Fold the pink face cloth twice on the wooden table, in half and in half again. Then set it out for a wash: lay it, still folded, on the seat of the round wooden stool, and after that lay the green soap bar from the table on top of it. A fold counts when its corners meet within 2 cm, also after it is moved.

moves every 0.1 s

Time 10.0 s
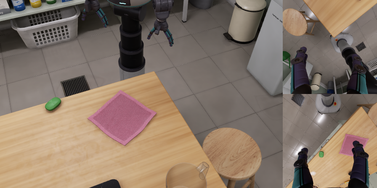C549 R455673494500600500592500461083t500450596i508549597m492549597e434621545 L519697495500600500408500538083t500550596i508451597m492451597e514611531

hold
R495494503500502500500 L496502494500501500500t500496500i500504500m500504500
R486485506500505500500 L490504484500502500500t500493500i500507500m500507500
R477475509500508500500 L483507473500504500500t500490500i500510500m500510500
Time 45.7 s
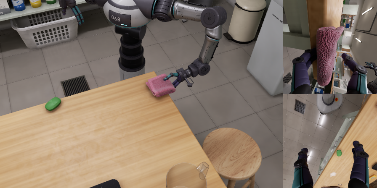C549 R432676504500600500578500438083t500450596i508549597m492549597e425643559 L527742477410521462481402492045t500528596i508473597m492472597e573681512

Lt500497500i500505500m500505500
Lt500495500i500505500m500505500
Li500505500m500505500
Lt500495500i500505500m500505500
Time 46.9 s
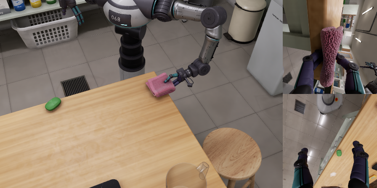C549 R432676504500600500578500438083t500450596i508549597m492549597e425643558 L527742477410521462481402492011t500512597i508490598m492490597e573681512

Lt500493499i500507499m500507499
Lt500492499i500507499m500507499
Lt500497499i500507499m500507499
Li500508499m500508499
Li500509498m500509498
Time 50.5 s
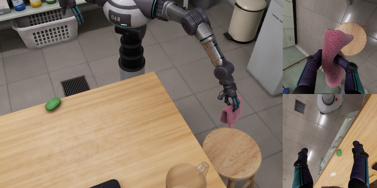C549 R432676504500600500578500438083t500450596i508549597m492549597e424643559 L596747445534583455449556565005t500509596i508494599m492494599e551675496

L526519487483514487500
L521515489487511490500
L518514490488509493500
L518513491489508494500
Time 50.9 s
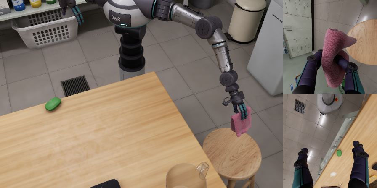C549 R432676504500600500578500438083t500450596i508549597m492549597e424643559 L605754439535567434468574559004t500509596i508493599m492494599e568688504

L515510493492506495500
L511506495495503497500
L507505494496503499500
L506506493497503499500
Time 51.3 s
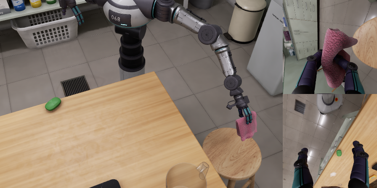C549 R432676504500600500578500438083t500450596i508549597m492549597e424643559 L611756437535560428475580554004t500509596i508493599m492494599e572700508

L509505498497501499500
L505503501
L501500501
hold
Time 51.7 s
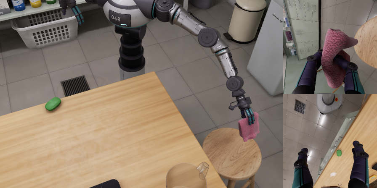C549 R432676504500600500578500438083t500450596i508549597m492549597e424643559 L613757437535558427476581553004t500509596i508493599m492493599e572705509

hold
hold
hold
hold
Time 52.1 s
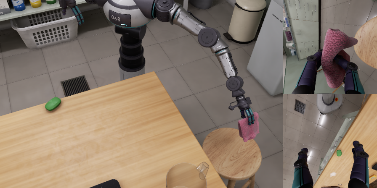C549 R432676504500600500578500438083t500450596i508549597m492549597e424643559 L613757437535558426476581553004t500509596i508493599m492493599e572705509

L499499499
hold
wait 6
L500500501
R500504500e500504500 L500504501e500503500
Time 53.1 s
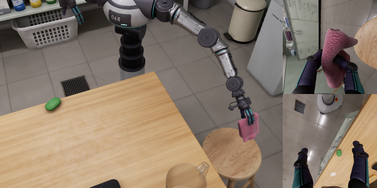C549 R432676504500600500578500438083t500450596i508549597m492549597e424643559 L612757437535558426475581553004t500509596i508493599m492493599e572705509

R500510500e500510500 L499509500e500509499
R500515500e500516500 L499515500e500515499
R500519501e500519500 L500520500e499521500
R500524501e499521501 L501524500e498527499
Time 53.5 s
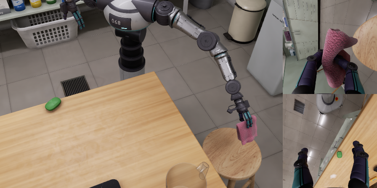C549 R432682504500600500578500438083t500450596i508549597m492549597e424649559 L612764437535558427475581553004t500509596i508493599m492493599e572711509

R500526500e499521501 L500525500e498528499
R500523500e500520500 L500522500e499524500
R500520500e500520500 L500520500e500521500
R500518500e500520500 L501518500e500519500
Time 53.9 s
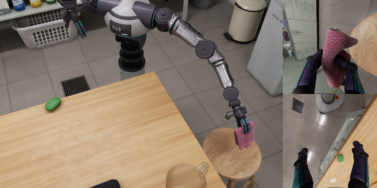C549 R432693504500600500578500438083t500450596i508549597m492549597e424658559 L612774437534558426475581553004t500509596i508493599m492493599e571722509

R500519500e500520500 L501519500e500519500
R500520501e500520500 L500520500e500520500
R500520501e500520500 L500520500e500521500
R500519500e500520500 L500519500e501519500
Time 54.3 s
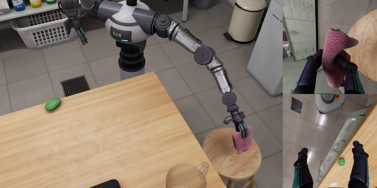C549 R432701504500600500578500438083t500450596i508549597m492549597e424667559 L612783437535558426475581553004t500509596i508493599m492493599e571731509

R500519500e500520500 L500519501e501518501
R500519500e500520500 L500518500e501518501
R500519500e500520500 L500519500e500520500
R500520500e500520500 L500520500e500520500
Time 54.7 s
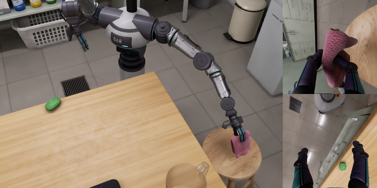C549 R432710504500600500578500438083t500450596i508549597m492549597e424676559 L612792437535558426475581553004t500509596i508493599m492493599e571739509

R500520501e500520500 L500519500e500520500
R499519501e500520500 L500519500e500520500
R499517500e501520500 L500517500e501517500
R500513500e502520499 L500513500e502512501
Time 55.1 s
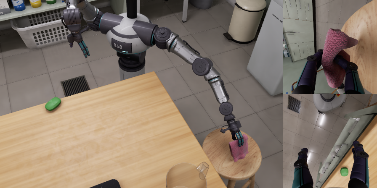C549 R432719504500600500578500438083t500450596i508549597m492549597e424685559 L612800437535558426476581553004t500509596i508493599m492493599e572748509

R500507500e501512499 L500507500e502506501
Le500502501
R500500500 L499499500
hold
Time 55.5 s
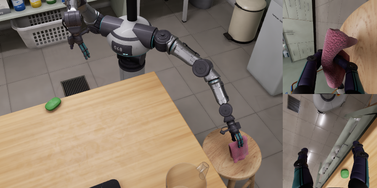C549 R432720504500600500578500438083t500450596i508549597m492549597e425688558 L612802437535558426475581553004t500509596i508493599m492493599e572749509

hold
hold
hold
L497510506
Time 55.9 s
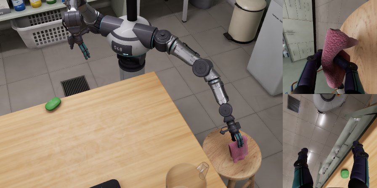C549 R432720504500600500578500438083t500450596i508549597m492549597e425688558 L612802437535558426475581553004t500509596i508493599m492493599e572749509

L495520513501500500500
L495519515500500500500
L494515515498500500500
L494512515497500499500
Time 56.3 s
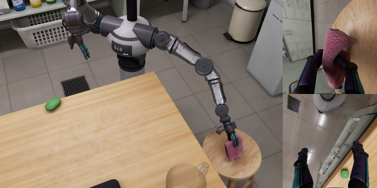C549 R432720504500600500578500438083t500450596i508549597m492549597e425688558 L610810443535558426476581553004t500509596i508493599m492493599e576753515

L492514518497500498500
L490516522
L489517523501500501500
L489517523505500503500
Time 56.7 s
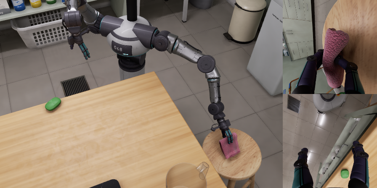C549 R432720504500600500578500438083t500450596i508549597m492549597e425688558 L606817451535556425476583551004t500509596i508493599m492493599e578752519

L489518523510500505500
L490517522514500506500
L492515518515500506500
L494511514513500506500
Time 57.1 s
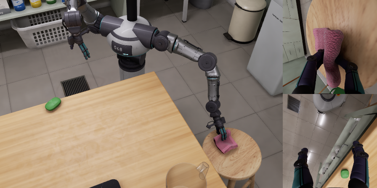C549 R432720504500600500578500438083t500450596i508549597m492549597e425688558 L602824461530572437470570565005t500510596i508494599m492494599e579750520

L496506507507500504500
hold
hold
hold
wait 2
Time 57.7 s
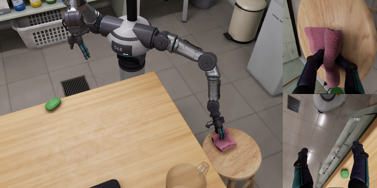C549 R432720504500600500578500438083t500450596i508549597m492549597e424688558 L601826462527577442468564569005t500510596i508494599m492494599e579749520

L501500501
hold
hold
hold
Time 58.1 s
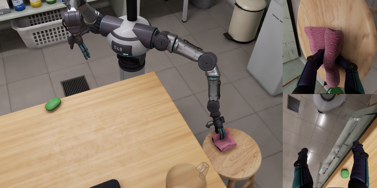C549 R432720504500600500578500438083t500450596i508549597m492549597e424688558 L601826463527577442467564569005t500510596i508494599m492494599e579749520

L500503501505500501500t500487495i500513494m500512494
L499504501507500503500t500493497i500506496m500506496
L499502500504501503500t500498499i500499498m500499498
Lt500500499i500497498m500497498
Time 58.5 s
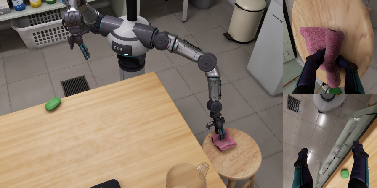C549 R432720504500600500578500438083t500450596i508549597m492549597e425688558 L601827463525581447466559573007t500510596i508492598m492492598e579750519

Li500498498m500498498e499498496
hold
Lm500499499
Lm500500499e499497496
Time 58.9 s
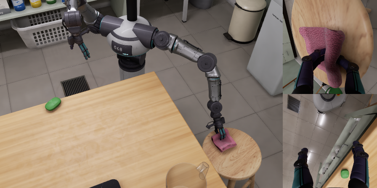C549 R432720504500600500578500438083t500450596i508549597m492549597e424688558 L601827463525581447466559574011t500511596i508489597m492489597e578749518

hold
Lt500495498i500504498m500504499
Lt500491496i500508497m500507498e499498496
Lt500489496i500509497m500509498
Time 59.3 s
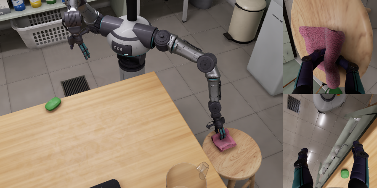C549 R432720504500600500578500438083t500450596i508549597m492549597e424688558 L601828463525581447466558574008t500509595i508490596m492490596e578748517

Le498497495
L500500501501500500500
L499500502506500502500t500494497i500506498m500506498
L498501504511500505500t500499499i500502499m500501499
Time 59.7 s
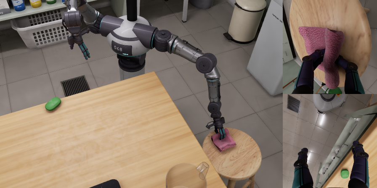C549 R432720504500600500578500438083t500450596i508549597m492549597e424688558 L600828464523583450465555576007t500509595i508490596m492490597e576747514

L499498503513500506500t500504500i500497500m500497500
L500497503513500506500t500507500i500494500m500494500
L500498504512499505500t500504500i500496500m500496500
L499499505511499505500t500507500i500494500m500493500
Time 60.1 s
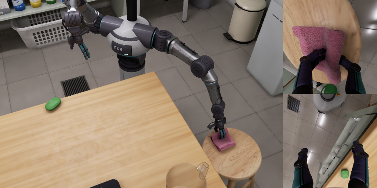C549 R432720504500600500578500438083t500450596i508549597m492549597e424688558 L599827465515593467461537584018t500515596i508486596m492486596e569744505

L498499505510500504500t500503500i500497500m500497500
L498499505508500503500t500505500i500495500m500495500
L498500504506500503500t500502500i500497500
L499500503504500502500t500505500i500495500m500495500
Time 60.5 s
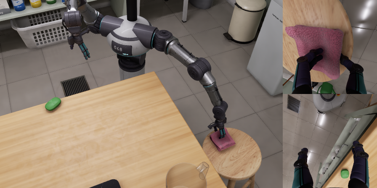C549 R432720504500600500578500438083t500450596i508549597m492549597e424688558 L599827467510597478459524588028t500520596i508481597m492481597e566745502

L500495501t500503500i500497500m500497500
L499486501t500504500i500496500m500496500
L499479503498500499500
L498475505493500496500t500504500i500496500m500496500
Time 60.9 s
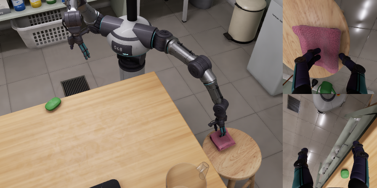C549 R432720504500600500578500438083t500450596i508549597m492549597e424688558 L598822468510597479459524588036t500524596i508477597m492477597e566739502

L498475507489500495500
L498479508488500494500t500506500i500494500m500495500
L497483508487500494500m500495500
L496484507487500494500t500501500i500499500m500499500
